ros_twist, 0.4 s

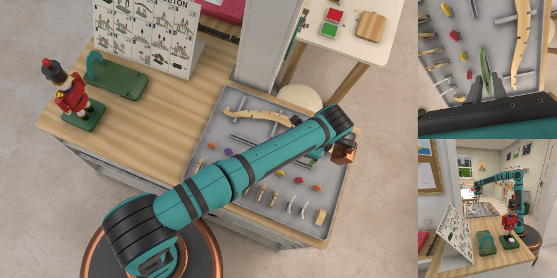R 569 -361 138, 0 0 -100, 100 0 0, 22. Base. Camera 135 -189 1146, 32 13 -94, 39 -92 1

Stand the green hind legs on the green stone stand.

twist: {linear: {x: 0.001, y: 0.001, z: -0.012}, angular: {x: 0.00, y: 0.00, z: 0.00}}
gripper: {position: 0.025}
cmd_vel: {linear: {x: 0.000, y: 0.000}, angular: {z: 0.000}}
